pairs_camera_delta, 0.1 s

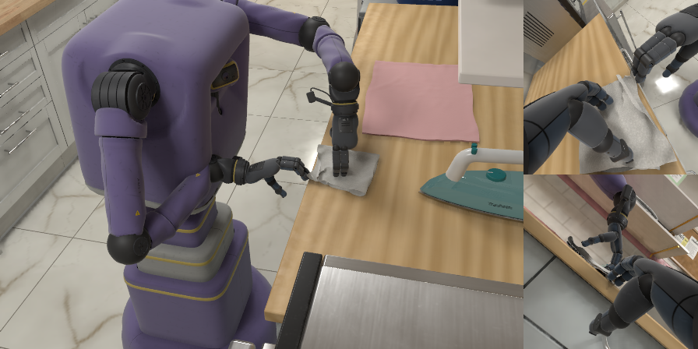R 77 22 1364, 77 57 26, 61 -56 -57, 70, tips 16 -3 106, 26 83 107, 7 83 107. L 189 -42 1363, 7 62 78, -1 -78 62, 75, tips 17 5 106, 26 -85 106, 7 -85 106. Camera 1730, -6 -79 -61

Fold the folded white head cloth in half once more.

R: position x=+3 y=-2 z=-3 grip=-1 thumb thumb_x=+0 thumb_y=+1 thumb_z=+0 index index_x=+0 index_y=+0 index_z=+0 middle middle_x=+0 middle_y=+0 middle_z=+0 | L: position x=+0 y=+1 z=+1 rotation rx=+0.4 ry=+0.0 rz=-0.1 grip=+1 thumb thumb_x=+0 thumb_y=+0 thumb_z=+0 index index_x=+0 index_y=-1 index_z=-1 middle middle_x=+0 middle_y=+0 middle_z=+0
